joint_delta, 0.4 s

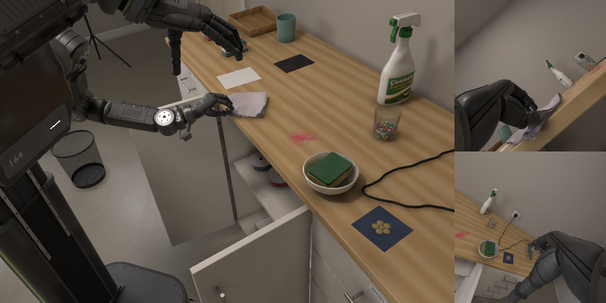R joints 123 18 -90 92 -95 69 -125, 521 63 1303, 16 8 -98, 89 43 17, 81, tips 13 -10 103, 18 89 104, 3 90 105, -11 90 102, -24 88 86. L joints -39 18 19 115 90 33 -64, 353 482 906, 67 53 -53, -41 -32 -85, 3, tips 13 -30 105, 18 -47 105, 3 -45 105, -11 -45 103, -24 -47 92. Torso joints 774. Camera 773 -417 1562, -35 69 -64, 93 35 -13

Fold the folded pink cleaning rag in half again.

Rt500500500i500500500m500500500r500500500l500500500 L498499496497490503509497t500492500i500508499m500507500r500507499l501507500
